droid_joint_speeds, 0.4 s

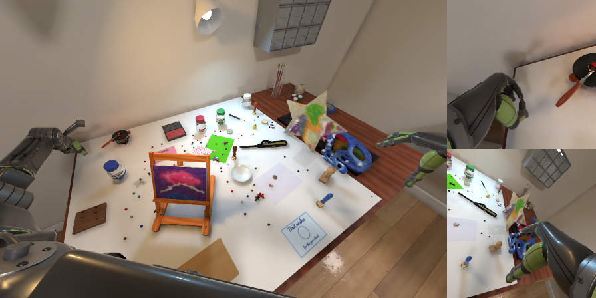R joints 6 64 27 120 72 -84 8, 421 -404 268, 17 2 -98, 97 18 18, 96, tips 15 -12 123, 21 106 124, 4 106 125, -13 107 122, -28 104 102. L joints 35 67 -30 43 55 -47 39, 447 755 45, 11 -6 -99, -47 -88 0, 0, tips 18 -34 106, 19 -54 108, 7 -44 68, -10 -41 60, -21 -40 54. Torso joints 387. Base. Head 10 48. Camera 99 15 592, 66 11 -74, 17 -98 0

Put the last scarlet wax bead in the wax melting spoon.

[0.00, 0.00, 0.00, 0.00, 0.00, 0.00, 0.00, 0.00, 0.000, 0.000, 0.000, 0.000, 0.000, 0.000, 0.000, 0.000, 0.000, 0.000, 0.000, 0.000, 0.000, 0.000, 0.000, 0.16, -0.05, -0.04, 0.30, -0.35, -0.14, 0.34, 1.00, 0.000, 0.000, 0.000, 0.000, 0.000, 0.000, 0.000, 0.000, -0.003, 0.000, 0.000, 0.000, 0.000, 0.000, 0.000, 0.000, 0.000, 0.000, 0.000, 0.00, 0.00]
